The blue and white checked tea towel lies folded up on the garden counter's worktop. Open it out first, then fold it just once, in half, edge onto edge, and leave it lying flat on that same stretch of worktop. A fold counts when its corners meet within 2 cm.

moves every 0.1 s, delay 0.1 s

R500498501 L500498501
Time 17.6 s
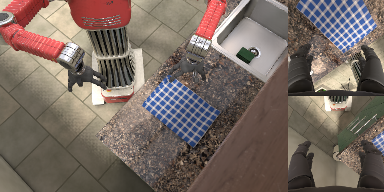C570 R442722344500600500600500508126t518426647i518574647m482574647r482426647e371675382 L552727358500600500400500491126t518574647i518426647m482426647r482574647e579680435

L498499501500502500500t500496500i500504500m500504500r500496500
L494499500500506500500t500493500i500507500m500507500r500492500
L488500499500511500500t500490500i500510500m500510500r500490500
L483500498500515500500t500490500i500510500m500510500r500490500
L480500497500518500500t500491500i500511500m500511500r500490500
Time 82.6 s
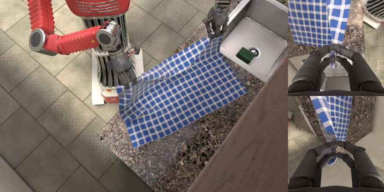C570 R488715344526587459547452426000t518494645i518508645m482508645r482492645e399699382 L586728418507599490447512584000t518502647i518493648m482492647r482506648e581646502

R502505523509498505500e508497501 L476531541507498505500
R502505522509498506500e507495501 L476531541507498505500
R500504520508497505500e503491499 L478530538509497506500
R498501519507497505500e500484497 L480531537512497508500
R497500518508497505500e499482497 L482532535515497510500
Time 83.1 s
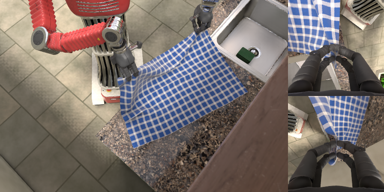C570 R487719356519595474555468423000t518495645i518508645m482508645r482492645e402695382 L573746440496600506442493581000t518502647i518493648m482492647r482506648e578642506

R497499518508497506500e500483498 L484532534516497511500
R497498516508497505500e501483498 L485530532514497511500
R497498513506498504500e501488499 L485525529512498509500
R497498510505499503500e501489499 L486518523510499507500
R498499507504499503500e501492500 L490512517507499505500
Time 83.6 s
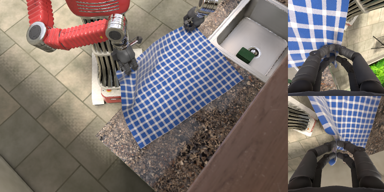C570 R486719364511598486560482422000t518495645i518508645m482508645r482492645e402687381 L564760456479594528443465574000t518502647i518493648m482492647r482506648e583648499

R499499504e501495500 L494507511504500503500
R500498502501500501500e500497500
hold
hold
hold
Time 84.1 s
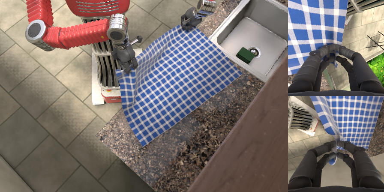C570 R485719365509599488561485422000t518495645i518508645m482508645r482492645e403686381 L562762458477592531444461573000t518502647i518493648m482492647r482506648e583649498

hold
hold
hold
hold
hold
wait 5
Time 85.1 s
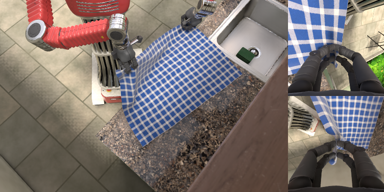C570 R486719365509599488561485422000t518495645i518508645m482508645r482492645e403686381 L562762458477592531444461573000t518502647i518493648m482492647r482506648e583649498

hold
hold
hold
hold
hold
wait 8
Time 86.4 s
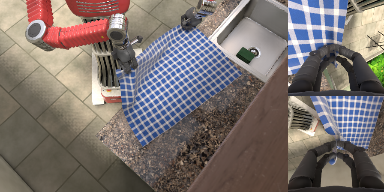C570 R486719365509599488561485422000t518495644i518508645m482508645r482492645e403686381 L562762458477592531444461573000t518502647i518493648m482492647r482506648e583649498

Rm500470481
hold
hold
hold
hold
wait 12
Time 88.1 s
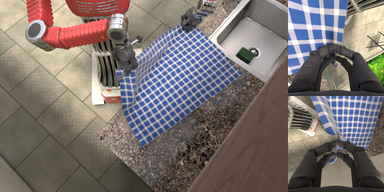C570 R486719365509599488560485422000t518495644i518508645m482508645r482492646e403686381 L562762458477592531444461573000t518502647i518493648m482492647r482506648e583649498

hold
hold
hold
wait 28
L499499501
L498498502t500481488i500531479m500530481r500470480
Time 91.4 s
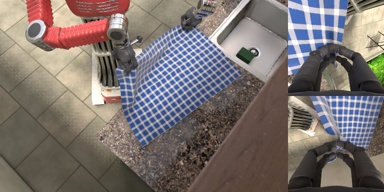C570 R486719365509599488560485422000t518495644i518508645m482508645r482492646e403686381 L562762458477592531444461573000t518502647i518493648m482492647r482506648e583649498

L497497503t500506498i500504494m500504495r500497494
L497493503t500531500i500474499m500474500r500528499
L498487502t500537501i500469500m500465500r500534500
L500477500t500530501i500465501m500463500r500538500
L502470497500499500500t500516499m500481499r500521499
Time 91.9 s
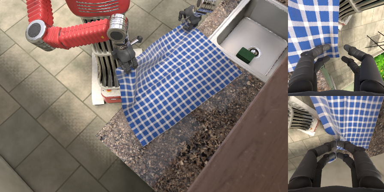C570 R486719365509599488561485422000t518495644i518508645m482508645r482492646e403686381 L561758459477592531444461573045t518533648i518472647m482468647r482530647e582647499

L504470489499496499500m500494499r500508499
L506475481498492499500r500501500
R500499501 L507482471497488498500
L507487464495485497500
L507490460495483496500
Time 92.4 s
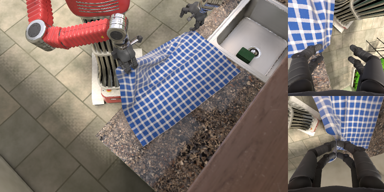C570 R486719365509599488561485422000t518495644i518508645m482508645r482492646e403686381 L564746450476594525434465566070t518543646i518457646m482457646r482543646e579643503

L507490459494483496500
L507490460494483496500
L507490461494483496500
L507490461494483496500
L507490460494483495500
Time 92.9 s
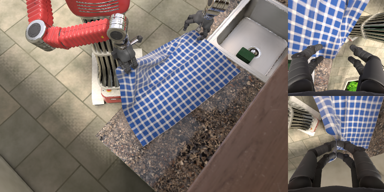C570 R485719365509599488561485422000t518495644i518508645m482508645r482492646e403686381 L568741426478597507413477544070t518543646i518457646m482457646r482543646e584649497

L507490460494483495500
L506491460494483496500
L502494458495484496500
L496497457495486496500
L491501459495488497500
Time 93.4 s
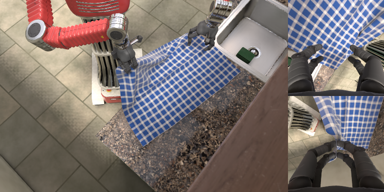C570 R485719365509599488561485422000t518495644i518508645m482508645r482492646e403686381 L571738407485599494403486520070t518543646i518457646m482457646r482543646e587656490

L488504461496490497500
L487505465497491498500
L488505467497491498500e503573472
L489505468496492498500e496568471
L487504466496492497500e490559464
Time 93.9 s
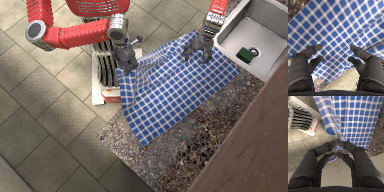C570 R486719365509599488561485422000t518495644i518508645m482508645r482492646e403686381 L565741385491598485400491503070t518543646i518457646m482457646r482543646e591691473

L485507462497490497500
L482507454496489497500
L480508449496488497500
L480507448496487496500
L480508448495487496500
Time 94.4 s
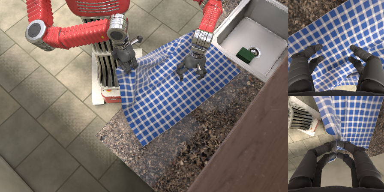C570 R486719365509599488561485422000t518495644i518508645m482508645r482492646e403686381 L558745364498598480401495485070t518543646i518457646m482457646r482543646e584710454

L480508449495487496500
L481508448495487496500
L481508448495488496500
L481509449495488496500
L481510450495488497500
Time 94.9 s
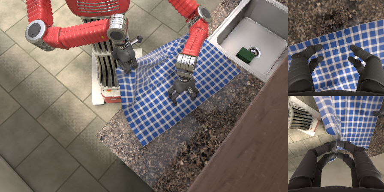C570 R485719365509599488561485422000t518495644i518508645m482508645r482492646e403686381 L548750334511596474408500461070t518543646i518457646m482457646r482543646e565718425

L485515458495490497500e467505470
L489521469496492498500
L495525484
L499522495498498499500
L501515501
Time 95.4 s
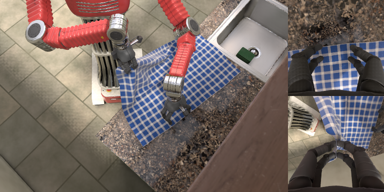C570 R485719365509599488561485422000t518495644i518508645m482508645r482492646e403686381 L543760320517594471413500450070t518543646i518457646m482457646r482543646e553720415

hold
hold
hold
hold
hold
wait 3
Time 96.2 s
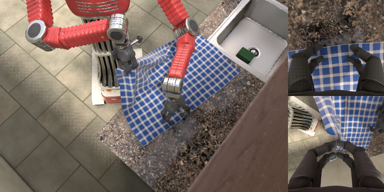C570 R486719365509599488561485422000t518495644i518508645m482508645r482492646e403686381 L543762320517594470413500450070t518543646i518457646m482457646r482543646e553721416

hold
L500499501
L500500501
L500502501
L500503501
L500504501
L500504501
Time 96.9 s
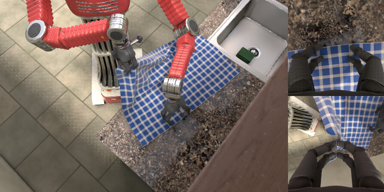C570 R485719365509599488561485422000t518495644i518508645m482508645r482492646e403686381 L543763320517594470413500450070t518543646i518457646m482457646r482543646e553722416

L500498501
hold
hold
hold
hold
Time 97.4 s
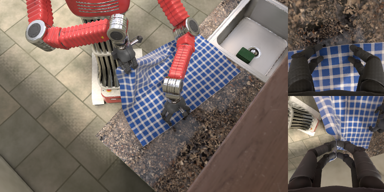C570 R485719365509599488561485422000t518495644i518508645m482508645r482492646e403686381 L543763320517594470413500450070t518543646i518457646m482457646r482543646e553721416

hold
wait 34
R501500500 L500499500
R501503497e500494499 L501500499
R497512491501499501500e494495499 L506500495498499499500
R493520484502498502500e494501499 L512500491496498498500
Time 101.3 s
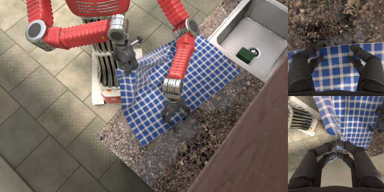C570 R486720364509599488561485422000t518495644i518508645m482508645r482492646e402684381 L543763320517594470413500450070t518543646i518457646m482457646r482543646e553721416

R491525481503498502500e494510500 L515499488494497497500
R490528480504498502500e496514500 L515499488494497496500
R490526480503498502500e498511500 L517499488494497496500
R489529480503498503500 L516499487494498496500m500500501
R489529482503498503500 L517500487494497496500
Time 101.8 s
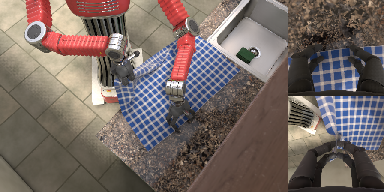C570 R481734354505600494564492424000t518495644i518508645m482508645r482492646e401690381 L551763313524590463416500446070t518543646i518457646m482457646r482543646e553720415

R490529484503497503500 L516500486494497496500r500499501
R489530486504497504500 L517500486494497496500e500495497
R488531487504497504500 L518500485494497496500e501492496
R488531488504497504500 L519500486494497496500e501492496
R488530489503497504500 L517500487494497496500m500499500e500493496
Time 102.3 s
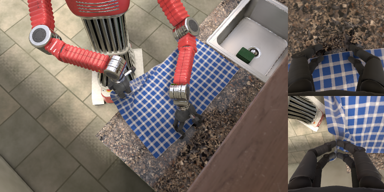C570 R476749347500600501567501426000t518495644i518508645m482507644r482492646e402695382 L559763307531584456418500442070t518543646i518457646m482457647r482543647e553718414

R491524492503497503500 L514500489495498496500e499494497
R493518494502498502500 L512501492496498497500r500499500e499495497
R496508497501499501500m500470482 L506501496e500497499
hold
hold
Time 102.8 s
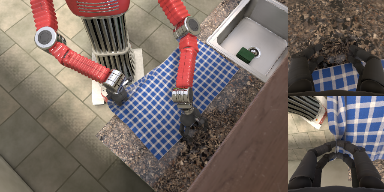C570 R471760342495600506570508429000t518495644i518508645m482507644r482492646e405699383 L565762301537579451420500440070t518543646i518457646m482457647r482543647e552715412

hold
R500498500
hold
hold
hold
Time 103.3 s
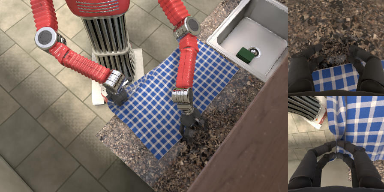C570 R471760342495600506570508429000t518495644i518508645m482507644r482492646e405699383 L565762301537579451420500439070t518543646i518457646m482457646r482543647e552715412

hold
hold
hold
hold
hold
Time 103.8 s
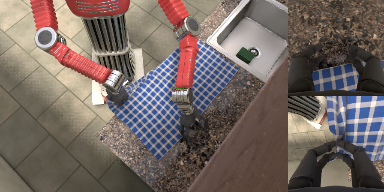C570 R471760342495600506570508429000t518495644i518508645m482507644r482492646e405699383 L565762301537579451420500439070t518543646i518457646m482457646r482543647e552715412

hold
Lm500500501
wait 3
Lr500500499
hold
hold
Lr500501500
Lm500499500
hold
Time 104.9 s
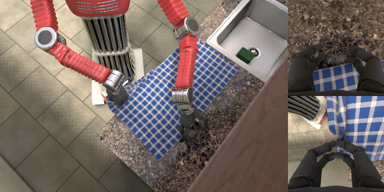C570 R471760342495600506570508429000t518495644i518508645m482507644r482492646e405699383 L565762301537579452421500439070t518543646i518457646m482457647r482543646e552715411

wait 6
Lm500499499
hold
hold
Lr500500501
hold
Lm500500501
hold
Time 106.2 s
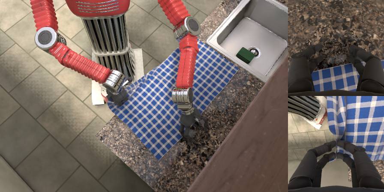C570 R471760342495600506570508429000t518495644i518508645m482507645r482492646e405699383 L565762301537579451420500439070t518543646i518457646m482457646r482543647e553715412

hold
hold
hold
hold
Lm500501500
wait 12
Lm500501501
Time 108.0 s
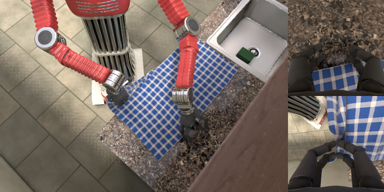C570 R471760342495600506570508429000t518495644i518508645m482507645r482492646e405699383 L565762301537579451420500440070t518543646i518457646m482457646r482543647e552715412

hold
Lr500499500
hold
hold
Lm500501500
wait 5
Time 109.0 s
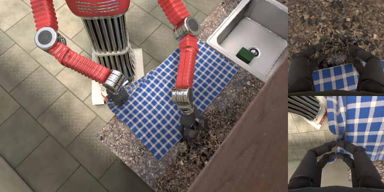C570 R471760342495600506570508429000t518495644i518508645m482507645r482492646e405699383 L565762301537579452420500439070t518543646i518457646m482457647r482543647e552715412

hold
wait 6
Lm500502499
hold
hold
Lm500500501
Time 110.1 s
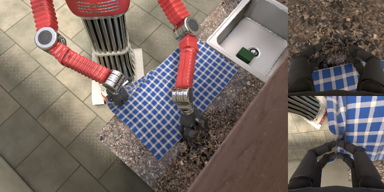C570 R471760342495600506570508429000t518495644i518508645m482507645r482492646e405699383 L565762301537579451420500439070t518543646i518457646m482459646r482543646e552715412

Lm500499500
hold
Lm500498500
hold
Lm500497501r500500501
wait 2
Lr500501500
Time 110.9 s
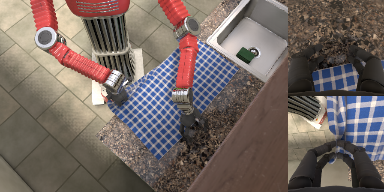C570 R471760342495600506570508429000t518495644i518508645m482507645r482492646e405699383 L565762301537579451420500440070t518543646i518457646m482457647r482542647e552715412

hold
hold
hold
Lm500498500r500501500
L501499502
